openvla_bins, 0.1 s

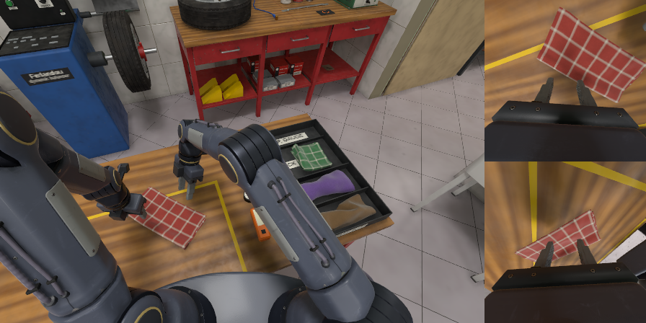R -193 101 769, -22 85 48, 62 50 -60, 46. L -341 167 716, -5 52 85, 100 9 0, 46. Base. Head 0 52. Camera 756, 0 -61 -79

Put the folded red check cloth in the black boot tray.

121 131 131 133 119 120 107 132 133 129 135 139 136 107 128 128 128 128 128
